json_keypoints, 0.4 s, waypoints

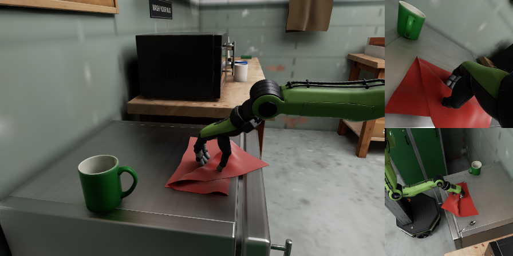R 455 -300 19, 9 -3 -100, 94 -33 9, 34, tips 15 22 124, 21 71 125, 4 71 125, -13 71 122. Camera 389 282 354, 18 -91 -37, -98 -19 -2
{"arm": {"points": [444.8, -296.6, 138.5, 430.0, -290.8, 16.6, 480.5, -308.8, 21.5], "thumb": [15.3, 22.1, 124.3], "index": [20.6, 71.1, 125.5], "middle": [4.0, 70.9, 125.3], "ring": [-12.8, 71.4, 121.8]}}

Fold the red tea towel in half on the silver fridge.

{"arm": {"points": [443.8, -298.5, 149.0, 426.9, -292.1, 26.9, 480.8, -311.1, 32.0], "thumb": [14.9, 18.2, 125.3], "index": [20.7, 70.4, 125.5], "middle": [4.0, 71.1, 125.3], "ring": [-12.8, 71.5, 121.7]}}
